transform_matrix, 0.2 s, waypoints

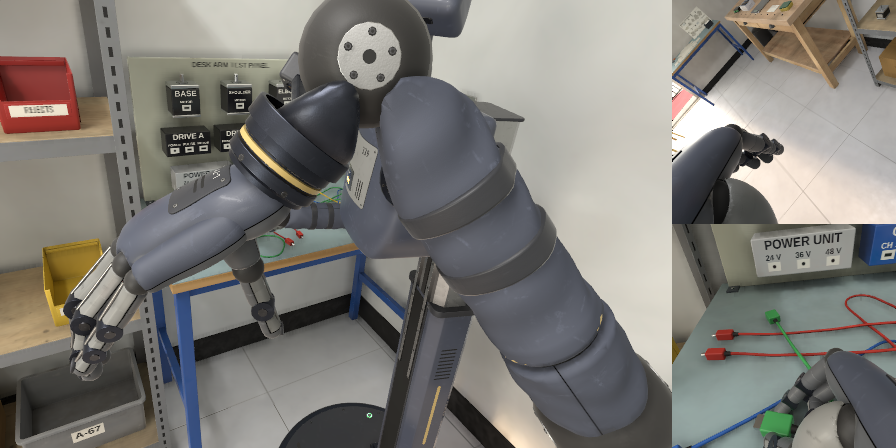R 378 -386 19, 67 0 -75, 0 -100 1, 7, tips 15 31 124, 15 61 126, 6 45 62, -10 43 55, -22 42 50. L 389 470 442, 0 0 -100, -100 0 0, 96, tips 15 12 123, 21 -106 124, 4 -106 125, -13 -107 122, -28 -104 102. Base. Camera 360 731 666, -24 -86 -46, -97 22 9
right matrix: 0.747 0.003 0.665 0.378 0.007 -1.000 -0.003 -0.386 0.665 0.007 -0.747 0.019; gripper: 0.007; thumb: 0.015 0.031 0.124; index: 0.015 0.061 0.126; middle: 0.006 0.045 0.062; ring: -0.010 0.043 0.055; little: -0.022 0.042 0.050
left matrix: 0.000 -1.000 0.000 0.389 -1.000 0.000 0.000 0.470 0.000 0.000 -1.000 0.442; gripper: 0.096; thumb: 0.015 0.012 0.123; index: 0.021 -0.106 0.124; middle: 0.004 -0.106 0.125; ring: -0.013 -0.107 0.122; little: -0.028 -0.104 0.102
base: 0.000 0.000 0.000

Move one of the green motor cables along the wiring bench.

right matrix: 0.747 0.006 0.665 0.378 0.008 -1.000 0.001 -0.386 0.665 0.005 -0.747 0.013; gripper: 0.000; thumb: 0.018 0.051 0.117; index: 0.019 0.040 0.118; middle: 0.006 0.046 0.062; little: -0.021 0.042 0.051
left matrix: 0.000 -1.000 0.000 0.389 -1.000 0.000 -0.001 0.470 0.001 0.000 -1.000 0.442
